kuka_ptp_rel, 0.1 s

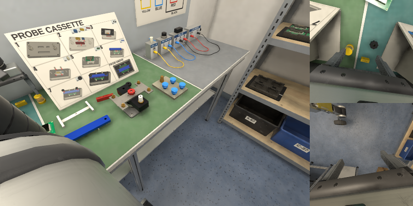R joints -5 122 8 114 -60 79 -79, 351 -370 206, 0 0 -100, 97 24 0, 110. L joints 95 122 -97 79 -92 87 -145, 104 697 63, 0 0 -100, -98 19 0, 90. Torso joints 400. Base. Head 36 46. Camera 105 48 425, 56 41 -72, 59 -80 0

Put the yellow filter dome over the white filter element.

R: PTP_REL {A1 0.05, A2 -0.02, A3 -0.03, A4 0.02, A5 -0.01, A6 0.01, A7 0.00}
L: PTP_REL {A1 -0.04, A2 -0.16, A3 0.00, A4 0.03, A5 0.03, A6 -0.02, A7 0.19}
